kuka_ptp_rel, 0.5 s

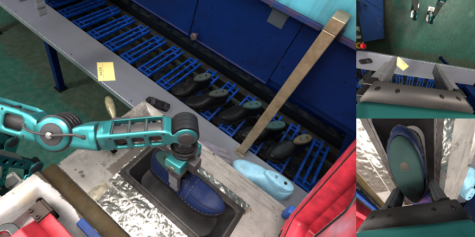R joints 82 68 -36 27 -142 97 -141, 352 -772 190, 0 -20 -98, 100 0 0, 60. L joints 116 2 -79 72 -68 108 -104, 408 -48 353, 0 0 -100, 0 100 0, 94. Torso joints 180. Camera 24 -863 860, 57 27 -78, 61 -77 18

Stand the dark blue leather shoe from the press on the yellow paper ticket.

R: PTP_REL {A1 -0.73, A2 -1.44, A3 -0.16, A4 2.93, A5 0.57, A6 1.80, A7 3.47}
R: GRIP(52.3)
L: PTP_REL {A1 -0.04, A2 0.00, A3 -0.02, A4 -0.07, A5 -0.03, A6 0.00, A7 -0.08}
